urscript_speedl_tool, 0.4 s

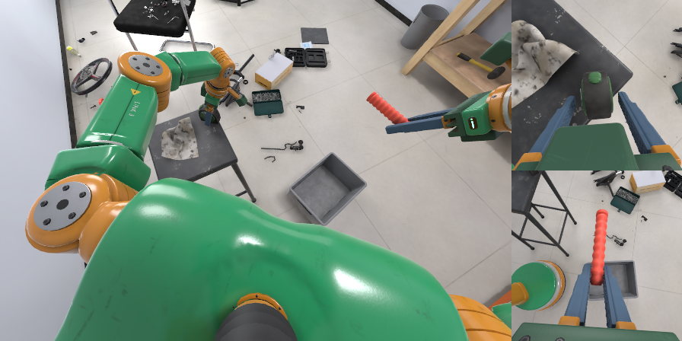R 310 314 225, -26 87 41, 85 1 53, 17. L -163 510 418, -34 93 10, 27 0 96, 66. Head 19 69. Camera 1194, 0 93 36, 100 0 0

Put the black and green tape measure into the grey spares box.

speedl(in_tool([0.000, 0.000, 0.000, 0.00, 0.00, 0.00]), a=5) # right
rq_move(254) # right
speedl(in_tool([0.000, -0.002, -0.001, -0.01, -0.01, -0.01]), a=5) # left
rq_move(247) # left
set_head([0.00, 0.00])
